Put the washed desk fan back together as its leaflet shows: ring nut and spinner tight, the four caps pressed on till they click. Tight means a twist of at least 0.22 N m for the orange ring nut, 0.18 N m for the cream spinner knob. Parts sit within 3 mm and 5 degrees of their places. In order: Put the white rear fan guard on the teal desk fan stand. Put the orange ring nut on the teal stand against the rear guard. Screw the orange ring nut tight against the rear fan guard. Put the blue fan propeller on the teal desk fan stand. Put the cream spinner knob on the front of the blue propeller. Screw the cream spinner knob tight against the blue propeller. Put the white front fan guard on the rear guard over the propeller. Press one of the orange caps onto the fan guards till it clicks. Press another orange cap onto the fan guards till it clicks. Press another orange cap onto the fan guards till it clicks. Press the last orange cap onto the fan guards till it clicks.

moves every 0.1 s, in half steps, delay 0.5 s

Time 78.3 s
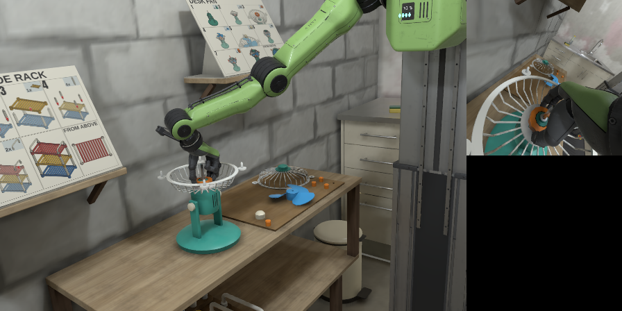C516 R466605549490599506563502577052t518514624i525581626m506581625r490542556e521533544

R501500499497402509500t499499500r500500505
R501498499502402507500
R500500494510404495500r500500502
R497502492521404486500
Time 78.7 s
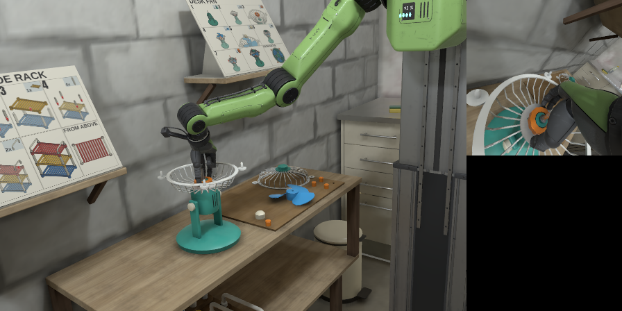C516 R466605549499600494518506598065t516508624i525588626m506587625r490541559e529542556

R495502490528402485500
R498502490531402488500
R503502491534404490500
R504502493527424495500
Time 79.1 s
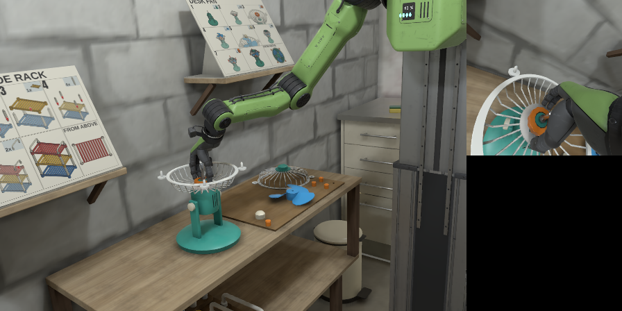C516 R467604550503600495441506581068t515505624i524589626m506588625r490541565e540548574

R501500496513462498500
R501502499
R500502497500500500500
hold
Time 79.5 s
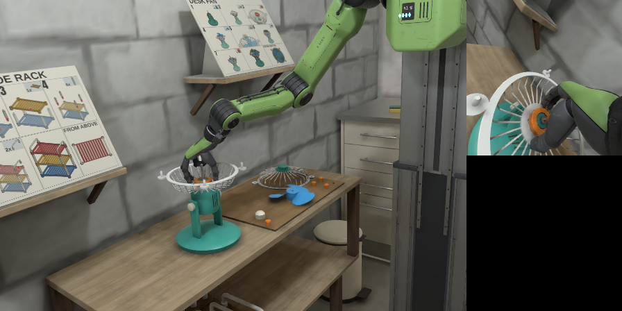C516 R466605549509598516405503532068t515505624i524589626m506588625r490540566e543548580

Rt500509500i500493500m500492500
R501504499t500512500i500489500m500488500
R500506500496510499500t500512500i500489500m500488500
R499504501492526500500t500504500i500496500m500495500
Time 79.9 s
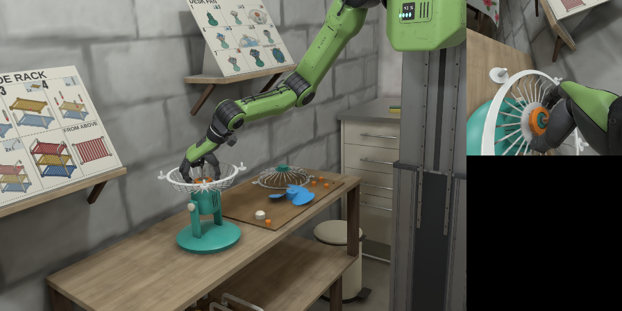C516 R466605549503595531400504498068t515505624i523589626m506588625r490540566e545548583

R499502504482550502500t500498500i500495500m500501500
R499502507475574504500t501503500i500498500m500497500
R500502508471588508500t501510499i500496499m500493498r500500498
R503502511471592514500t501516498i499493499m500490498r500500497
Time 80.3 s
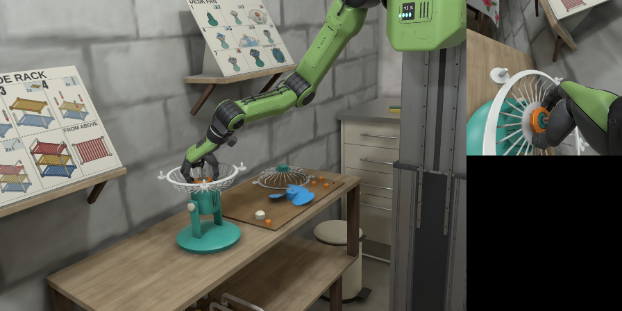C516 R466605549503595530400504498055t515512624i523583626m506582625r490540566e545548583

R505500510476594514500t501516498i499492499
R507500507483594509500t501517497i499490499m499488498r500500497
R506502503490594502500t499516497r500500497
R504502501498594493500m499489498
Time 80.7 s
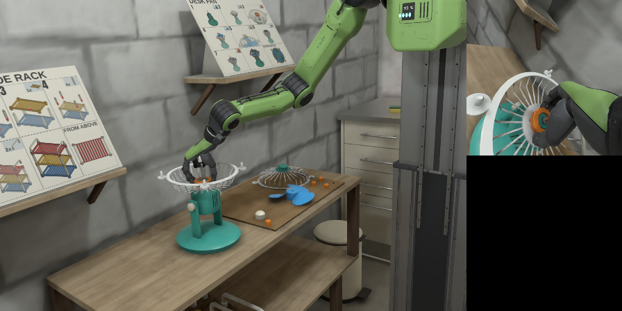C516 R466605548509599512408504539050t515514624i524578626m507580626r490540566e543548580

R504502498503594491500t498517497r500500497
R504502496505594494500
R508502494509592505500i499492499m500491499r500501497
R510502493513592518500
